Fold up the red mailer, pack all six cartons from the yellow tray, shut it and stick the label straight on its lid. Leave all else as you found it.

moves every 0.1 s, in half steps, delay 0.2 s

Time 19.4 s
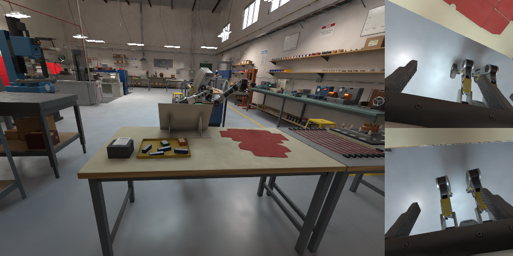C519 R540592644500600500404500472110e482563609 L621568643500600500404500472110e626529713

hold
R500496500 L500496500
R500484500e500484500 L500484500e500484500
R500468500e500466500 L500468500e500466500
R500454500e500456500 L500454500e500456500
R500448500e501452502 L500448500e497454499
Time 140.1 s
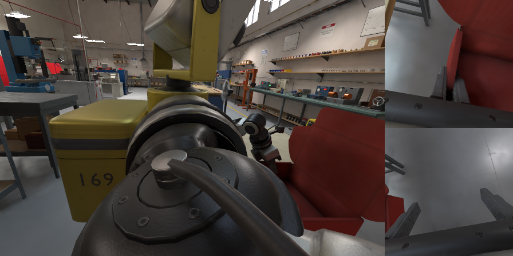C519 R597553272550586505509500400110e545513203 L585584382551586505509500400009e519567432

B525500500
B516500500
B508500500
B503500504
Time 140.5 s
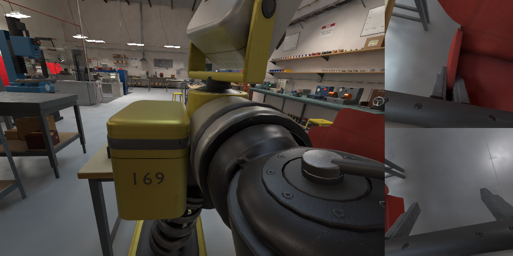C519 R611553273550586505509500400110e557513204 L599584384551586505509500400009e530567433

B505500513
B510500525
R504502502 L501502502 B516501536
R502500503 B521501547
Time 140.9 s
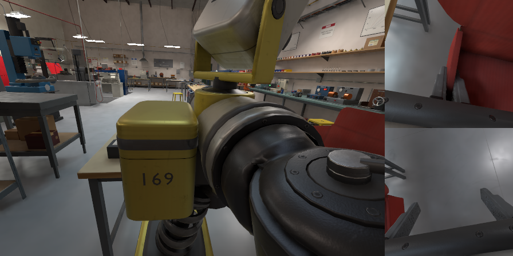C519 R613553276550586506512500401110e564513206 L599584386551586506512500401009e529567434

B524501556
R501500502 B527501564
L498500501 B530502569
B532502573
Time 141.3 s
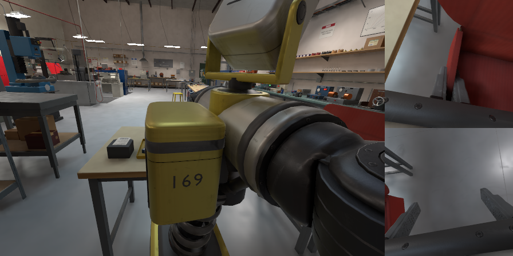C519 R629553296548586514527500404110e593513220 L597584402550586514527500404009e519567439

B532502576
B532502576
R498500501 B531503574
B530503571
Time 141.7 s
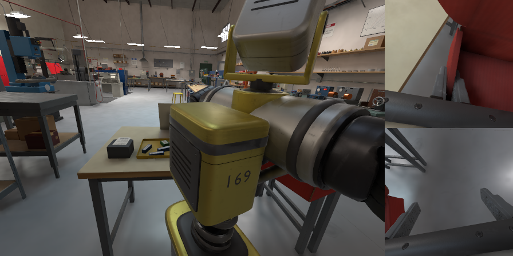C519 R647553333543586526551500414110e628513247 L588584427544586526550500414009e505567443

B528502566
B525501558
R501498497 B521501550
B516501540
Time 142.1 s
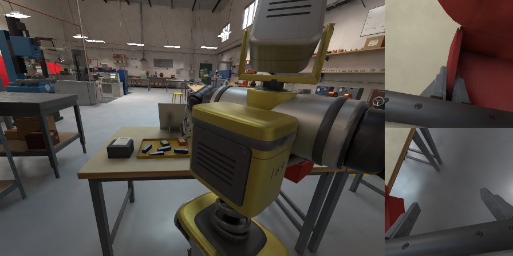C519 R653553365537587534567500426110e652513277 L577585445538586534567500426009e493567443

L500498500 B512500529
L502498499 B507500518
R501500497
R499500496
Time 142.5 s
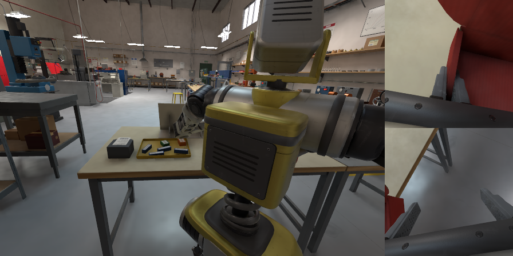C519 R654553379534586537574500432110e662513292 L571584453535586538573500432009e487567443

L501498497
hold
hold
L500500500
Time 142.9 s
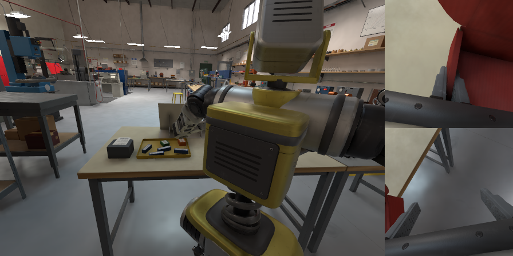C519 R654553379534586537574500433110e661513292 L571584453535586538574500432009e487567443

R500500500
hold
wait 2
B505500500
B518500500
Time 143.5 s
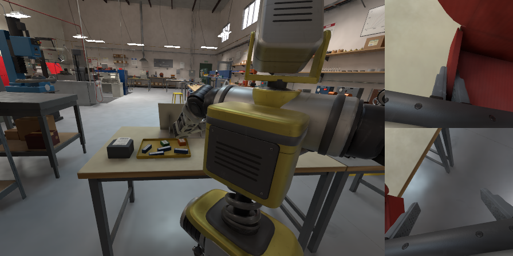C519 R654553379534586537574500433110e661513292 L571584453535586538574500433009e487567443

B533500500
B540500499
B536500499
B523500500
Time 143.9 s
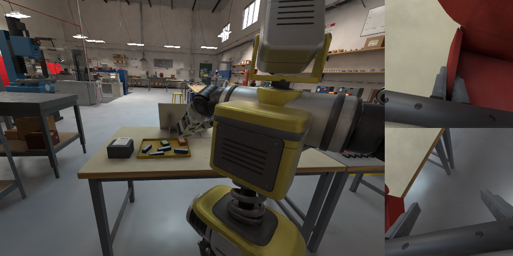C519 R662553388534586537574500433110e669513301 L579585462535586538574500432009e495567452

B508500502
B501500509
B503500520
B508500531
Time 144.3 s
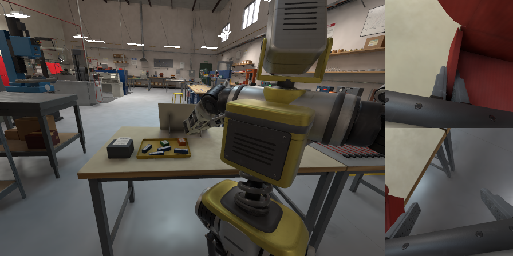C519 R666553394533586538575500433110e674513307 L582584466534586538574500433009e499567456

L499502503 B512500540
R499500503 L498500501 B514501549
B516501558
B519501565
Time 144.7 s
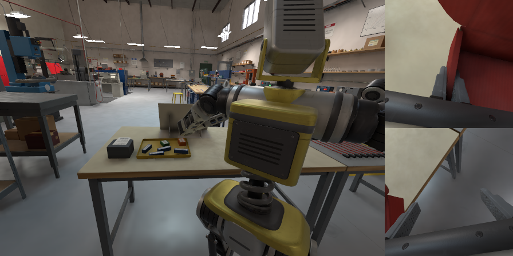C519 R663553414528586542583500445110e682513325 L569584474528586543583500444009e490567452

B520501570
L500500500 B521502574
B522502576
R498500501 B522501577
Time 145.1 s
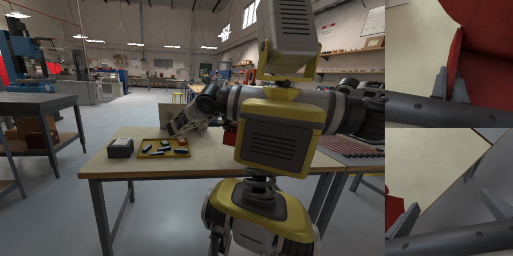C519 R652553444518586547593500464110e690513360 L548584482518586548593500464009e475567443

B521501577
B521502574
B520502570
B518501565
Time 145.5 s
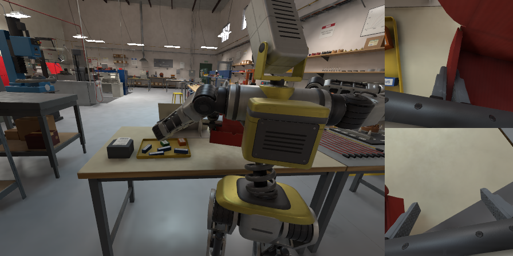C519 R636553469508586550599500484110e691513400 L527584485508586551599500484009e462567430

B516501558
B514500550
B511500541
R502500499 B509500531
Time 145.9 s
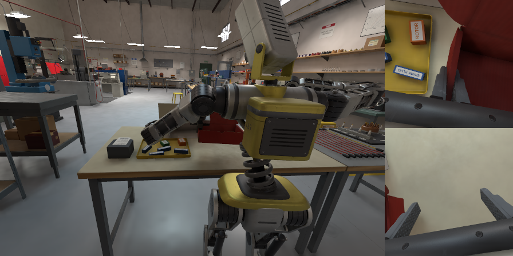C519 R618553489499586550600500502110e684513430 L508584484499586551600500502009e454567418

B506500520
L501498502 B503500510
R503500498 L503498501
hold
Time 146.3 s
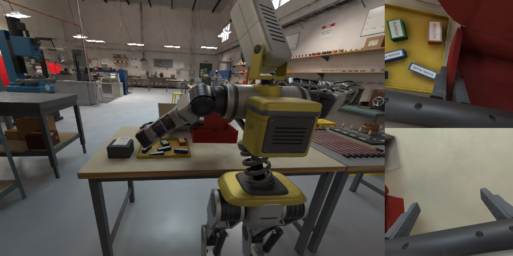C519 R611553495495586550600500509110e681513441 L501584483495586551600500509009e452567414

hold
hold
R514520503494500499460 L521526524
R528538505490500499460 L544550548
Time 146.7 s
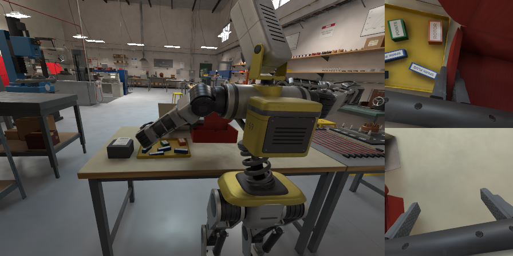C519 R611553495495586550600500509110e681513441 L501584483495586551600500509009e452567414

R532546508489500498460 L553558558
R532544508489500498469 L551558558
R531544506489500498500 L549560556
R531544506487500499500 L550558553
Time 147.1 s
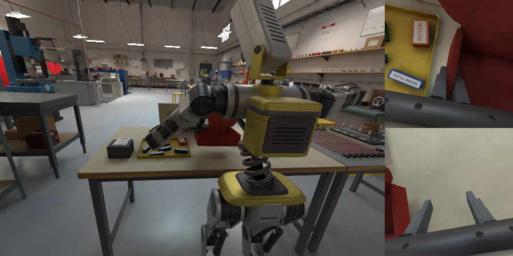C519 R618562496496590543600500509039e683516438 L511597494495586551600501509009e463574422

R529544507488500501500 L541554543
R528540505490502499500 L527550530
R517524503 L513544516
R506508501499500498500 L503538505502500499517
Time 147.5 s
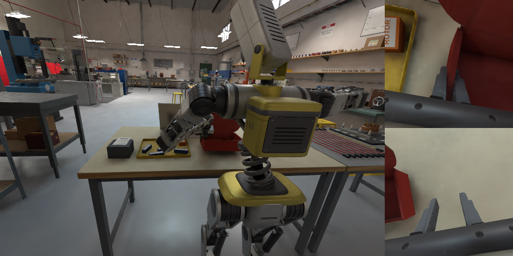C519 R624572497497594535600500509039e684519436 L520609503495586551600501509009e473578426

L500524500
R500500500
hold
hold
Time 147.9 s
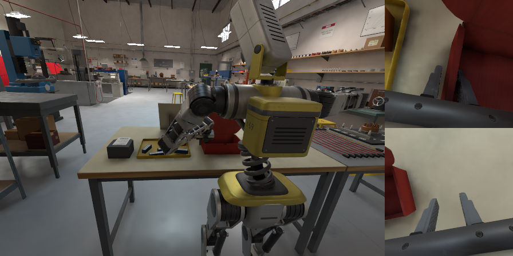C519 R625573497497594534600500509039e684519435 L521614504495586552600500509026e473580425

hold
L500500500
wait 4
R500498500
hold
hold
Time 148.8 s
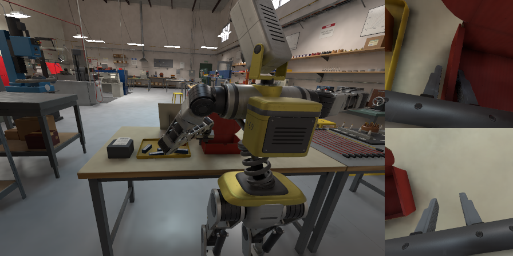C519 R625573497497594534600500509039e685519435 L521614504495586551600500509026e474580425

hold
L502456496
L502414492500498500500
L489402483494498499500e486474529
L474410476490498499540
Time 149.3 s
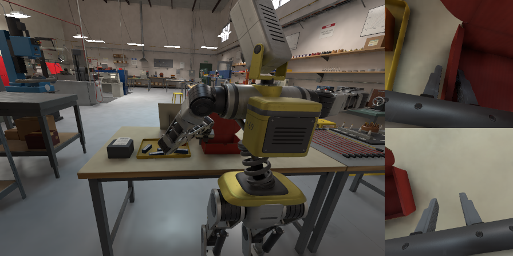C519 R625573497497594534600500509039e685519435 L521607503495585552600500509026e473578427

L456420470484498498500
L442428464479500497500
L436432461479500497500e443444509
L433434458479500497500e426422504
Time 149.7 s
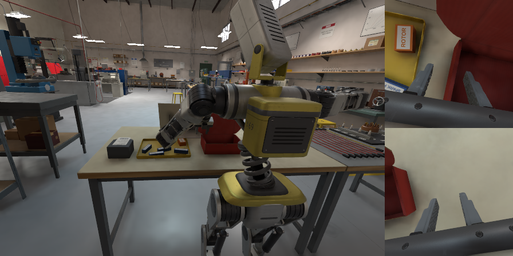C519 R625573497497594534600500509039e685519435 L514589497496590544599500511066e467572431

L428440454477500498500e420414488
L426450451477502498540e422412473
R500500500 L421460447480504499540e421410450
L418468442482506498540e424408430
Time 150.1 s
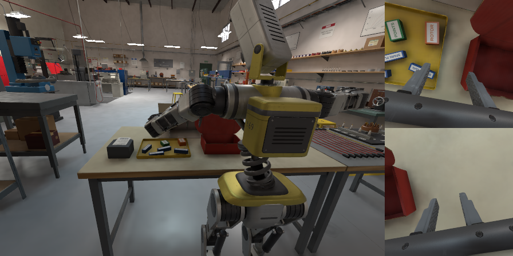C519 R625573497497594534600500509039e685519435 L499575488497596529600500510066e451554429

L417474440482506498514e438414421
L419480441482504498500e454430420
L419480441483504499500
L418478442483506499500
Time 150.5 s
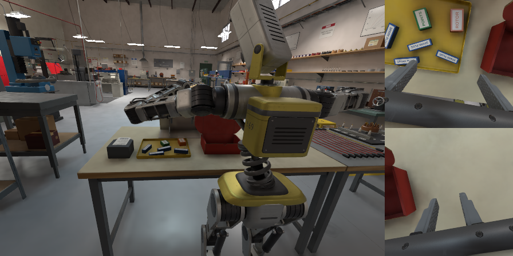C519 R625573497497594534600500509039e685519435 L481568476499599516600500506110e436536413

L417478440483506499500
L424482445484506498500
L453488466490504499500
hold
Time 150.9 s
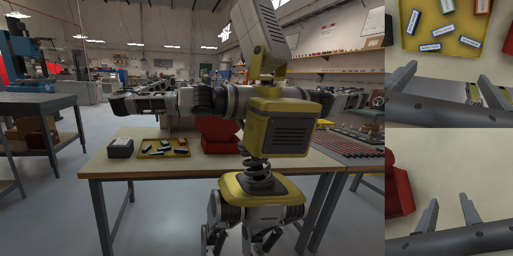C519 R625572497497594534600500509039e685520435 L462564463500600503600500501110e433525396

hold
hold
L518524512500472500460
L537546526500444500460
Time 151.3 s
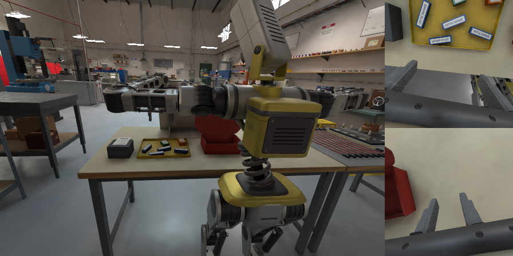C519 R625573497497594534600500509039e684520435 L459563460500600500600500500110e432524395

L543554532498436501460
L541552533500436500480
L541552533500436500500
L543552532500436500500
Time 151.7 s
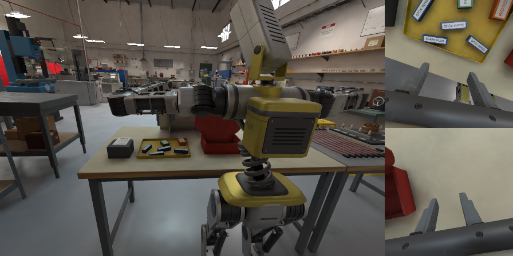C519 R625573497497594534600500509039e684520435 L467574466500600500590500544050e434532404

L543552532500436500500
L540552531502436499500
L540552531503436501500
L543552532501436502500
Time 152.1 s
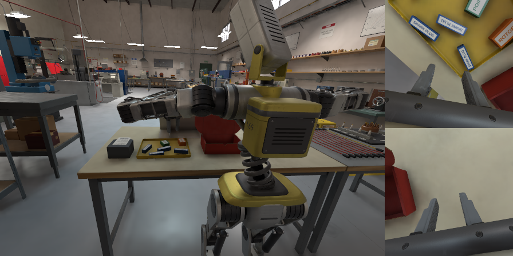C519 R625573497497594534600500509039e684520435 L476584473500600499563500577050e438542413

L543552532500436500500
L539548529500440500500
L523530516500464500500
L508510504502488499500
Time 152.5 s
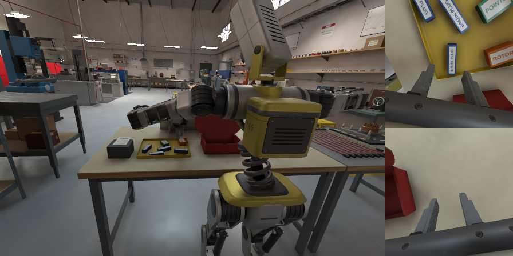C519 R625573497497594534600500509039e684520435 L485595479500600500520500598050e445551422

hold
hold
hold
hold
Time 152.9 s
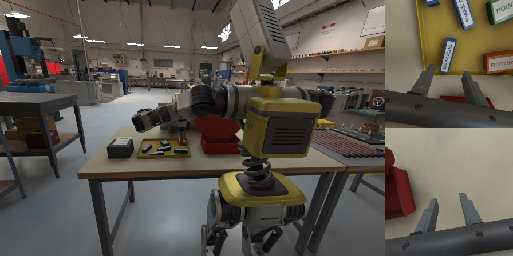C519 R625573497497594534600500509039e684520435 L487598481500600500509500600050e446552422

L500498500
hold
L500498500
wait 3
L496534498
L491566494
L491572494500502500500
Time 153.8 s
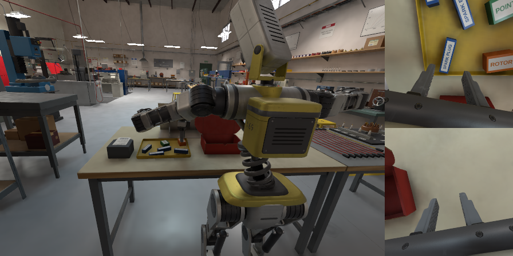C519 R625573497497594534600500509039e684520435 L487598481500600501509499600050e446553421

L495562496
L499554498
L500544500e506508498
L502526499
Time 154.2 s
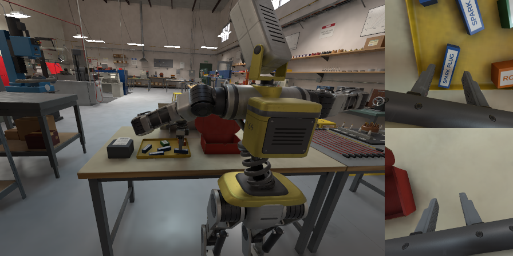C519 R625573497497594534600500509039e684520435 L485613479500600500510500599050e447557419

hold
hold
L500498500500500500466
hold
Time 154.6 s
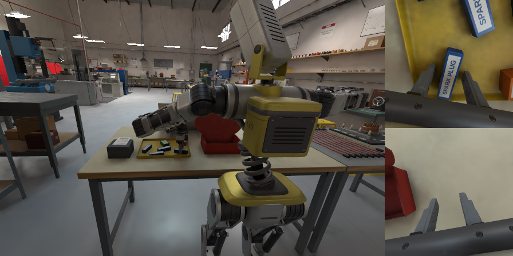C519 R625573497497594534600500509039e684519435 L485618479500600500510500599050e447557418

L498500501
hold
hold
hold
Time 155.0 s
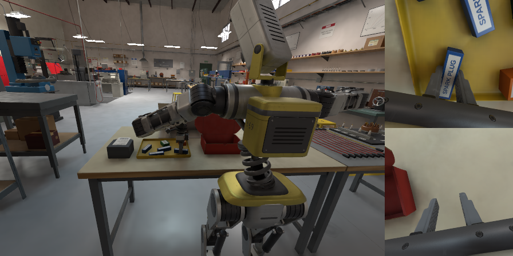C519 R625573497497594534600500509039e684519435 L485618480500600500510500600023e447557418

L500500500500500500490
hold
L500494500
L503462501
L507426503500504500500
L515412504500516500500
L520420508498526501500
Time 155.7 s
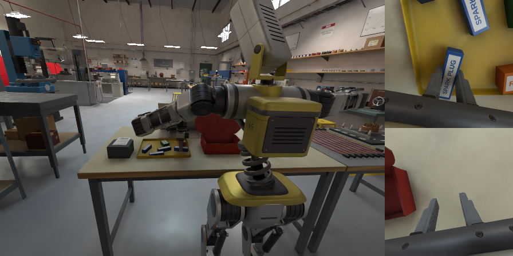C519 R625572497497594534600500509039e684519435 L486610480500600501511499599023e446555419

L514452507498518501500
hold
hold
hold
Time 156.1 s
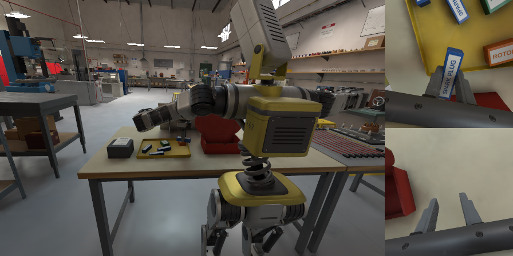C519 R625573497497594534600500509039e684519435 L489599481500600500523500597023e446553423

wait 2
L508496502500528500500
L515490504500556500500
L517488508500566500500
L520490508500564500500
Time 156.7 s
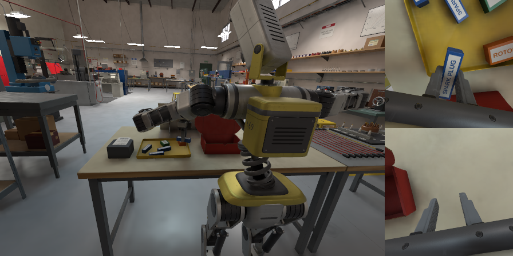C519 R625572497497594534600500509039e684519435 L490598481500600500537500593023e447552424

L526492509500562500500
L536492514500558500500
L567494525499542498500e537504552
L598496538500528500500
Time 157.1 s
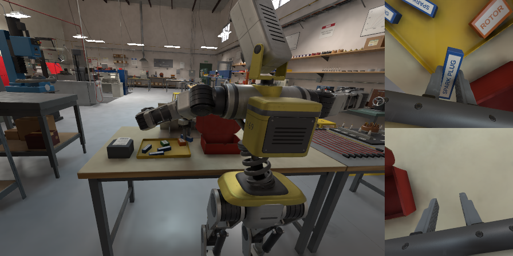C519 R625572497497594534600500509039e684519435 L495596483500600500576500565023e450552430

L611498544502522499500
L614498541502522499500
L613498543502522499500
L613498543500522500500
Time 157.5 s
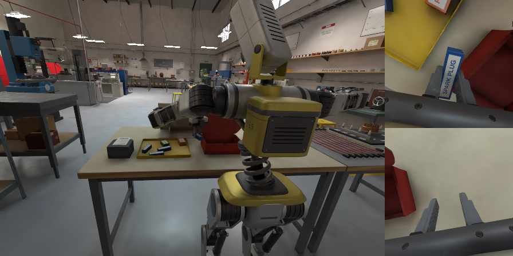C519 R625573497497594534600500509039e684519435 L520595492500600500590500544023e466555445

L613498543500522500500
L614500541502522499500
L614500544502522499500
L611502544502522499500e610470535
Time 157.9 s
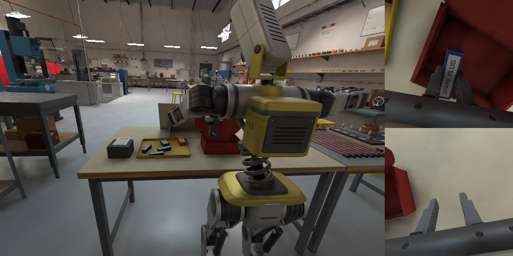C519 R625573497497594534600500509039e684519436 L542595500500600499596501530023e489553458

L603518539502520499500e608472521
L590542534502518499500
L555576521
L520600508
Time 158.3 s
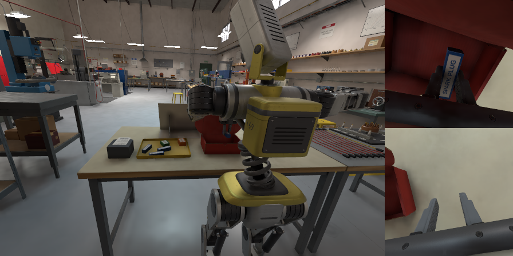C519 R625572497497594534600500509039e684519436 L568600509500600499599501512023e514548462

L502586503502500499500
L498556501
L498528501
L497510499
